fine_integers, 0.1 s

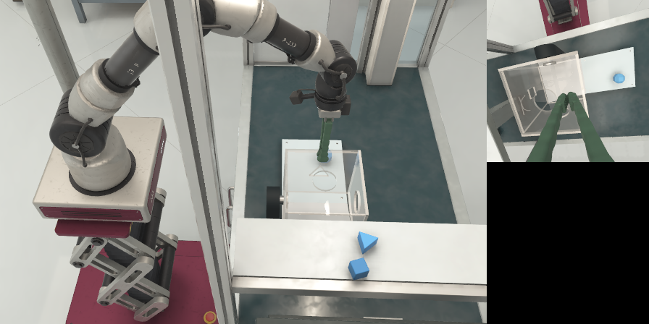R 591 31 312, 0 -13 -99, -1 99 -13, 0. Camera 464 -700 1232, -6 61 -79, 100 5 -3
59118,3124,31223,-142,31345,-2089,0

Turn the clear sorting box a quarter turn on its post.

59237,4437,30765,-137,31284,-2573,16
